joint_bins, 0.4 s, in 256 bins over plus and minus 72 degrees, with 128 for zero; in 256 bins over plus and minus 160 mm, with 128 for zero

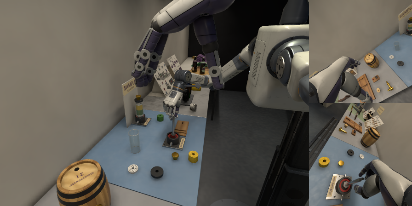R joints 37 28 -52 112 53 -74 -8, 457 -17 176, 0 -2 -100, 37 93 -2, 16, tips 15 25 124, 16 68 126, 6 44 74, -10 40 66, -21 39 59. L joints -9 77 67 119 92 -112 19, 332 469 532, 0 0 -100, -100 0 0, 96, tips 15 12 123, 21 -106 124, 4 -106 125, -13 -107 122, -28 -104 102. Torso joints 875. Base. Camera 283 722 608, 32 -85 -42, -94 -34 -4

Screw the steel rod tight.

144 120 122 101 171 110 53 41 128 128 128 128 128 128 128 127 128 128 128 128 128 128 128 128 128 128 128 128 128 128 255 128 128 128 128 128 128 128 128 128 128 128 128 128 128 128 128 128 128 128
